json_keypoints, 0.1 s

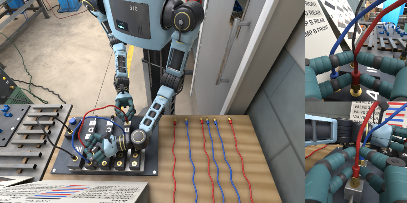R 364 104 942, 73 68 -1, 68 -73 8, 2, tips 18 -7 132, 19 12 132, -19 11 131, -19 -12 131. L 583 69 957, 67 -74 -3, -74 -67 -1, 2, tips 19 8 108, 19 -10 111, -19 -13 109, -19 12 109. Base. Camera 670 483 1591, -52 -38 -77, -53 84 -6
{"right": {"points": [276.2, 21.5, 943.5, 356.2, 111.6, 941.3, 371.4, 95.4, 943.0], "thumb": [18.3, -6.8, 132.1], "index": [18.6, 11.6, 131.5], "middle": [-18.6, 11.2, 131.2], "ring": [-18.6, -12.3, 130.8]}, "left": {"points": [503.1, 158.2, 960.4, 575.3, 61.9, 956.5, 591.6, 76.5, 956.7], "thumb": [18.6, 7.7, 108.1], "index": [18.6, -10.4, 110.7], "middle": [-18.6, -12.6, 109.1], "ring": [-18.6, 12.1, 108.6]}, "base": [0.0, 0.0, 0.000]}

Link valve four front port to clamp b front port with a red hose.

{"right": {"points": [275.6, 21.2, 939.2, 356.3, 110.5, 936.9, 370.0, 96.0, 938.5], "thumb": [18.3, 23.2, 111.6], "index": [18.6, -29.4, 101.0], "middle": [-18.6, -29.3, 100.7], "ring": [-18.6, 27.2, 102.3]}, "left": {"points": [503.8, 158.5, 955.7, 576.8, 62.8, 952.0, 591.7, 76.2, 952.1], "thumb": [18.6, -2.8, 99.6], "index": [18.6, 8.2, 93.1], "middle": [-18.6, 4.9, 94.0], "ring": [-18.6, -4.5, 94.5]}}
